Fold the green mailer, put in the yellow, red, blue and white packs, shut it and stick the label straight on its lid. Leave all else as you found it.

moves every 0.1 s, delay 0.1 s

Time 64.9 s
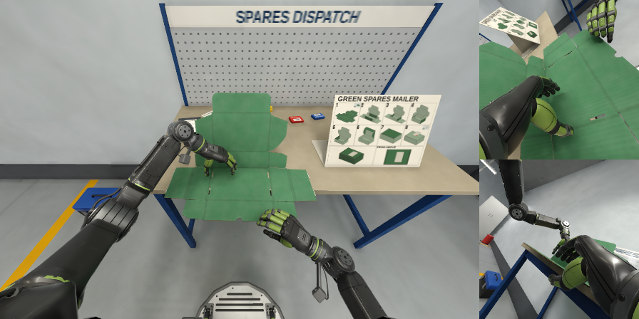C545 R520633304424547545459412524040t515519625i521574626m504575625r487575622l472577609e583622208 L480625354500600499401500490085t515503624i521403625m504403625r488403622l473402606e420599295 E500545

L500514499
L500512499
L499513498
Lm500498501
Lm500497501
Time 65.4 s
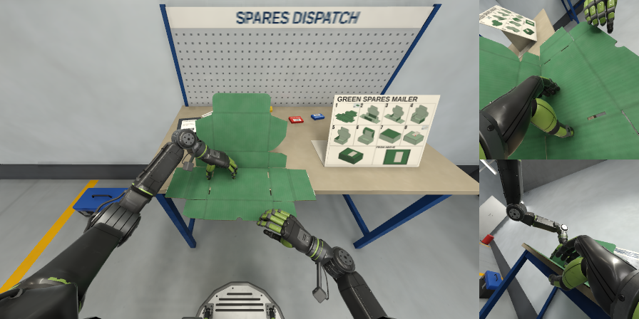C545 R520633305424547545459412524040t515519625i521574626m504575625r487575622l472577609e583622209 L480630356500600501401501490086t514505624i521403625m504406624r488403622l473402606e420602295 E500545

Lt501497501m500496502
hold
Lm500495502
R499500502 Lt501497501
R499500503 Lm500494502
R500500503 Lt502497500
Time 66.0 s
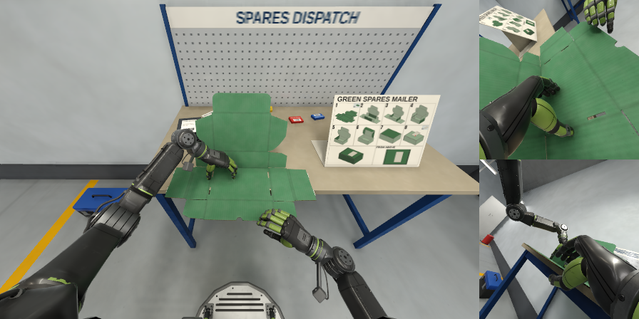C545 R520633305424547545459412524040t515519625i521574626m504575625r487575622l472577609e583622209 L480630356501600502401501490085t514504624i521403625m504405625r488403622l473402606e420602294 E500545

L498513499t502496500
Lm500493501
hold
R499500506 Lm499493501
R497499515
